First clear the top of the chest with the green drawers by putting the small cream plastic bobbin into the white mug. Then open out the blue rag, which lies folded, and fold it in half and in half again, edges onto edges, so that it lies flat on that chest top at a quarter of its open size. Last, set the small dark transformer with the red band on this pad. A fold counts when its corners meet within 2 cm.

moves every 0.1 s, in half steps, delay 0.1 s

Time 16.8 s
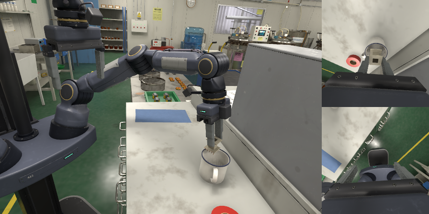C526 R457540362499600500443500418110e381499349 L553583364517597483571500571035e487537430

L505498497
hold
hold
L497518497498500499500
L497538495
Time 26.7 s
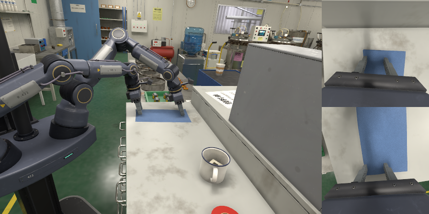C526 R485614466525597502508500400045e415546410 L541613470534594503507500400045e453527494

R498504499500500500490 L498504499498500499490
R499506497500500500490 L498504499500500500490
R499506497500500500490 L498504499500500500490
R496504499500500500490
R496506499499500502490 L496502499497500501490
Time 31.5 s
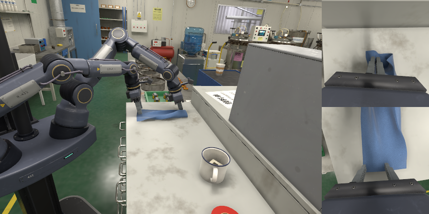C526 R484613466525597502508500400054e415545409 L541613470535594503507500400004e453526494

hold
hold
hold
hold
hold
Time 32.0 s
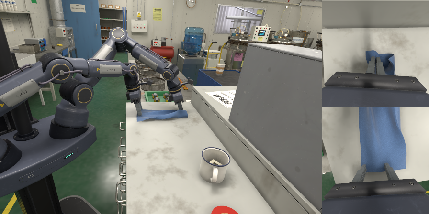C526 R485614465525597502507500400054e415545409 L541613470535594503507500400004e453526494

R498504499
hold
R499506497
hold
hold
R499506497500500500490
R499504497500500500490
R499506497500500500490
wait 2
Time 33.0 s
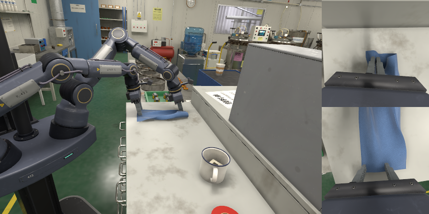C526 R485614465525597502507500400048e415545409 L541613470535594503507500400003e453526494

R498506499499500502490
R498504499499500502490
R496506499500500500490
hold
R498506499500500500490
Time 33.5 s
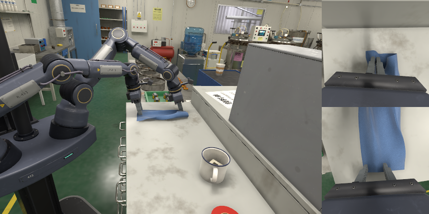C526 R485614465525597502507500400041e415545409 L541613470535594503507500400004e453526494

R498504499500500500490
R496506499500500500490
R498506499500500500490
R498506499500500500490
R499506497500500500490
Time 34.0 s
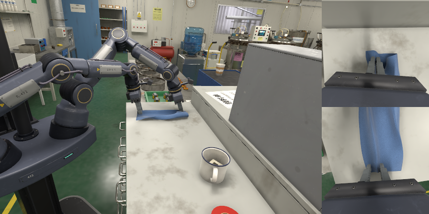C526 R485614465525597502507500400020e415545409 L541613470535594503507500400004e453526494

R496506499500500500490
R496506499499500502492
R496506501499498502495
R496506499
R496506499500500500500
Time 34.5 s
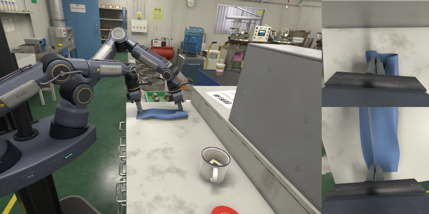C526 R485614465525597502508500400004e415545409 L541613470535594503507500400004e453526494

hold
hold
L494480498
L491458495
L490444492
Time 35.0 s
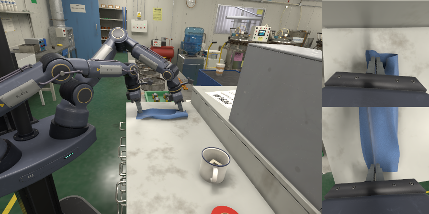C526 R485614465525597502508500400004e415545409 L540612470534594503507500400002e452526494

L490450492
L491468495
hold
hold
hold
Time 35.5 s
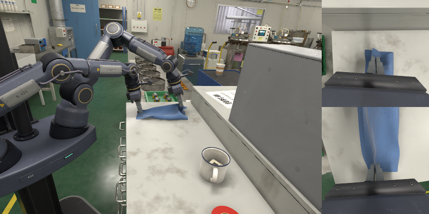C526 R485614465525597502508500400004e415545409 L539603469535594503507500400002e448521491

L498498499
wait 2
R496506499500500500540
R496504499500500500540
R496504499499500502540
R496504499499500502540
R496504499500500500535
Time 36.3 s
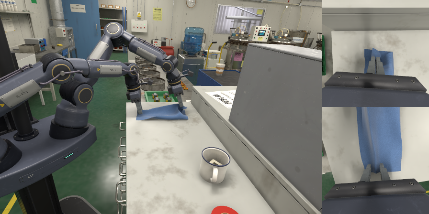C526 R485614465524597502508500400039e415545409 L539603469535594503507500400003e448521491

hold
R496502499
hold
R496504499
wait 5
R496502499
hold
hold
hold
R496488499
R496474499
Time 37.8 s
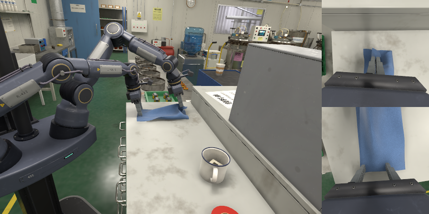C526 R485614465525597502508500400059e415545409 L539603469535594503507500400003e448521491

R496476501
hold
hold
hold
R498502506500500500484
R499506515
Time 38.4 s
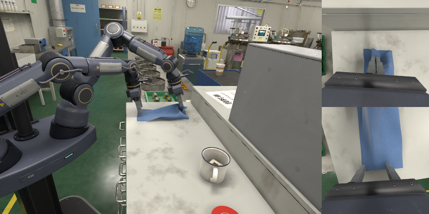C526 R485610465524597502508500400060e415544409 L539603469535594503507500400003e448521491

R498512512
R497514503
R496510499
R496504499
hold
